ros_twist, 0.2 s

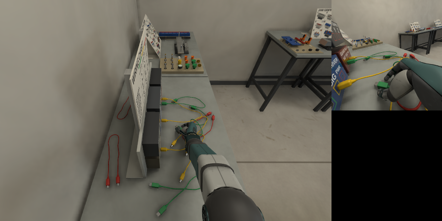R 5 784 19, -54 51 -66, 69 73 0, 16, tips 15 25 124, 15 68 125, 7 44 74. Base. Head 92 46. Camera -62 254 701, -2 70 -72, 100 3 0

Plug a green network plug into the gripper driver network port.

twist: {linear: {x: 0.000, y: 0.003, z: -0.002}, angular: {x: 0.00, y: 0.00, z: 0.00}}
gripper: {position: 0.016}
thumb: {thumb_x: 0.000, thumb_y: 0.000, thumb_z: 0.000}
index: {index_x: 0.000, index_y: 0.000, index_z: 0.000}
middle: {middle_x: 0.000, middle_y: 0.000, middle_z: 0.000}
cmd_vel: {linear: {x: 0.000, y: 0.000}, angular: {z: 0.00}}
head: {pan: 0.00, tilt: 0.00}
